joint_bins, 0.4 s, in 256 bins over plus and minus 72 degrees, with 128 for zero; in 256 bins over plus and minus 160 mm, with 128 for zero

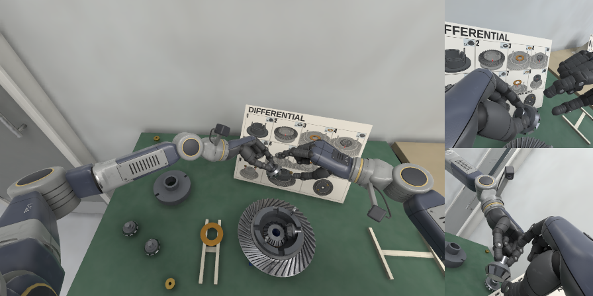R joints 86 56 -92 101 131 -51 -75, 451 -159 273, 30 64 -71, 33 63 70, 38, tips 15 10 124, 15 83 125, 6 44 74, -10 40 66, -21 39 60. L joints 32 64 -91 88 101 -27 30, 474 -108 246, -37 -78 -50, -90 43 0, 1, tips 15 -37 124, 15 -61 125, 6 -45 63, -10 -43 56, -22 -42 50. Torso joints 701. Base. Camera 112 3 710, 67 4 -74, 5 -100 0

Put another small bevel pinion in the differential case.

123 123 123 125 124 135 125 101 128 128 128 128 128 128 128 128 128 128 128 128 128 128 128 128 128 128 128 128 128 129 1 128 128 128 128 128 128 128 128 128 128 128 128 128 128 128 128 128 128 128
